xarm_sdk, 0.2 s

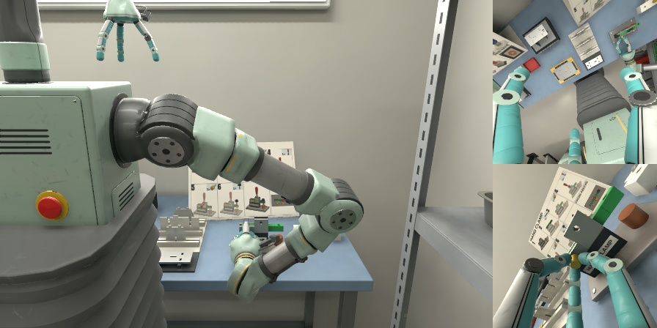R 393 -344 70, 100 0 0, 0 0 -100, 12, tips 0 -14 146, 13 7 146, -11 6 146. L 453 -11 584, 0 0 -100, 0 -100 0, 142, tips 0 82 147, 71 -41 147, -71 -41 147. Base. Camera -512 -348 554, 96 0 -28, 0 -100 0
right.set_servo_cartesian([393.5, -343.8, 70.3, -90.1, 0.1, -89.7])
right.set_gripper_position(71)
right.move_thumb(0.0, -14.0, 145.5)
right.move_index(13.1, 7.2, 146.3)
right.move_middle(-11.0, 6.5, 146.3)
left.set_servo_cartesian([453.0, -11.2, 583.7, -179.9, 0.1, 0.0])
left.set_gripper_position(850)
left.move_thumb(0.0, 82.0, 146.6)
left.move_index(71.1, -41.0, 146.5)
left.move_middle(-71.1, -41.0, 146.5)
base.move(0.0, 0.0, 0.0)

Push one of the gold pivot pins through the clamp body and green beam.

right.set_servo_cartesian([401.1, -343.9, 69.9, -90.1, 0.1, -89.8])
right.set_gripper_position(3)
right.move_thumb(0.0, 0.6, 137.7)
right.move_index(-7.0, -3.3, 134.2)
right.move_middle(9.8, -3.0, 133.3)
left.set_servo_cartesian([452.7, -11.1, 583.8, -179.8, 0.1, 0.0])
base.move(0.1, 0.0, 0.0)
